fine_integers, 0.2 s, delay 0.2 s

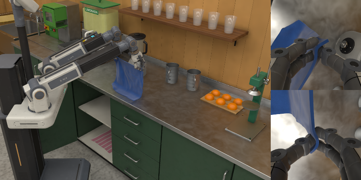R 721 170 1148, 31 22 -93, 66 65 37, 0, tips 0 -7 146, 12 4 148, -12 4 147. L 527 361 1157, -4 30 -95, 35 90 27, 0, tips 0 6 146, 12 -4 147, -12 -5 147. Camera 629 -1809 2073, 2 87 -49, 100 -2 1
72121,17004,114816,11316,26687,4867,0,0,-724,14593,1151,380,14757,-1151,397,14702,52685,36139,115703,-5190,-29672,-4445,0,0,615,14605,1152,-398,14670,-1152,-494,14670

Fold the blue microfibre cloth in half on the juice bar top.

75239,20077,109899,11031,25695,6432,0,0,1723,13190,1151,-1720,13622,-1152,-1498,13670,56068,39543,110261,-6822,-28549,-3273,0,0,-1810,13207,1151,1425,13689,-1152,1355,13703
